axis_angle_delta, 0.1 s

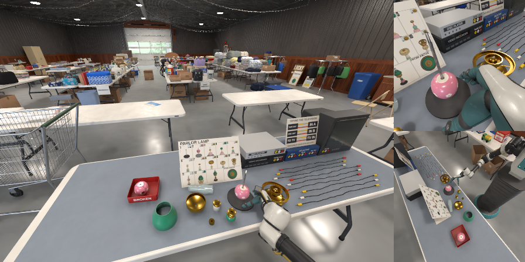R 441 -496 861, 62 24 -75, 37 -93 1, 96, tips 15 -12 123, 21 105 124, 4 106 126, -12 107 122, -28 104 102. Base. Camera 78 -43 1530, 81 -35 -47, -40 -92 0

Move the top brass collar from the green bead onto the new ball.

position: -1.2 5.2 -1.3; rotation: -0.02 0.18 0.98 5.1; thumb: 0.0 0.0 0.0; index: 0.0 0.0 0.0; middle: 0.0 0.0 0.0; ring: 0.0 0.0 0.0; little: 0.0 0.0 0.0
base: 0.0 0.0 0.0
